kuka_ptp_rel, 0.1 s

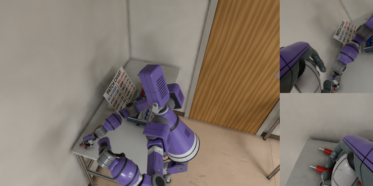R joints 88 -14 -85 45 27 -48 95, 604 228 0, 7 44 -89, 99 -15 0, 1, tips 18 34 106, 19 56 108, 7 44 64, -10 42 58. L joints 103 112 -42 106 145 -86 -40, 288 381 415, 16 -22 -96, -59 76 -27, 10, tips 18 -29 106, 18 -65 107, 6 -43 75, -10 -40 66. Torso joints 441. Base. Camera -104 893 1466, 25 -67 -70, -94 -34 -1

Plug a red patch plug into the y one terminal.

R: PTP_REL {A1 0.81, A2 0.50, A3 0.64, A4 1.46, A5 0.57, A6 -1.33, A7 -0.41}
R: GRIP(0.0)
L: GRIP(10.2)
